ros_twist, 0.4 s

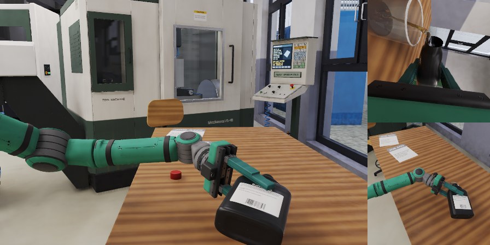R 100 -787 110, -83 -53 -19, -14 -12 98, 57. Camera -468 -616 373, 98 -1 -17, -1 -100 0

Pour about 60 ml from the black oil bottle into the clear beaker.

twist: {linear: {x: -0.005, y: 0.000, z: -0.027}, angular: {x: -0.12, y: -0.24, z: 0.00}}
gripper: {position: 0.047}
